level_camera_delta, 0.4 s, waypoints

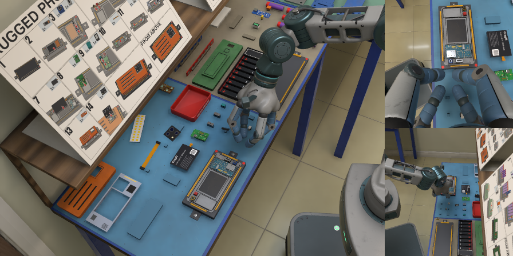R 70 980 671, -28 86 -42, -25 35 90, 25, tips 0 -23 157, 21 0 158, 0 21 158, -22 0 158. Base. Camera 1061, -6 81 58, 100 8 0

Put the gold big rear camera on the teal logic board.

R563508582500508500489t500502500i494500499m500494499r505500499
